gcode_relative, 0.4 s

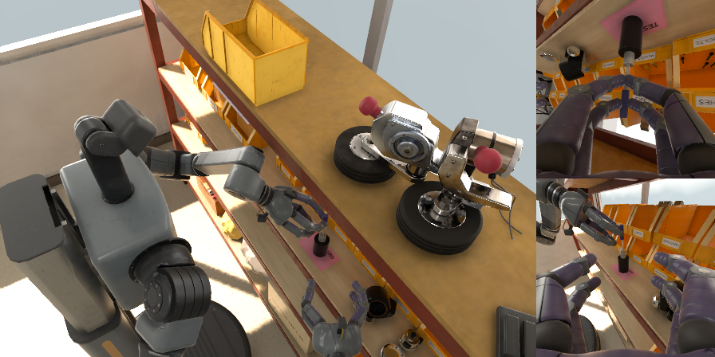R 420 -326 165, 55 81 -17, 83 -56 1, 90, tips 22 -54 176, 22 54 176, -22 54 176, -22 -55 176. L 512 -130 157, 65 -47 -60, 54 84 -7, 0, tips 22 5 174, 22 -7 174, -22 -14 174, -22 12 175. Camera 37 -642 1143, 34 56 -76, 85 -52 0

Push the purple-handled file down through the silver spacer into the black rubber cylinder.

T1 G91 G1 X0.0 Y0.0 Z0.0 A0.0 B0.0 C0.0 S90.0
T2 G91 G1 X0.1 Y-0.5 Z-41.3
